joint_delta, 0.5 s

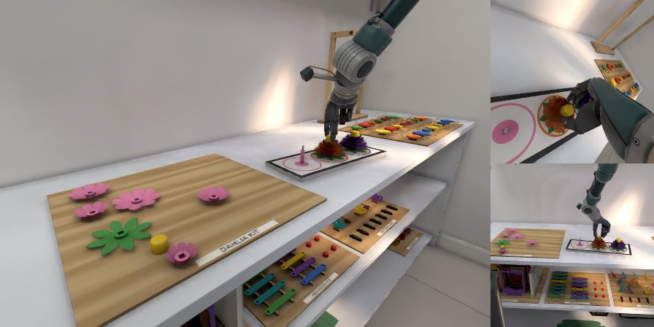R joints 7 94 -62 101 23 -44 125, 311 -577 80, 0 0 -100, 42 -91 0, 35, tips 15 21 124, 24 72 125, 7 72 125, -10 40 66, -21 39 59. Torso joints 811. Base. Camera 100 158 261, 54 -77 -35, -82 -57 -2

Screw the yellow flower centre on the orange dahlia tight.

R484526468483357642493501t500500500i500500500m500500500r500500500l499500500 B500500500
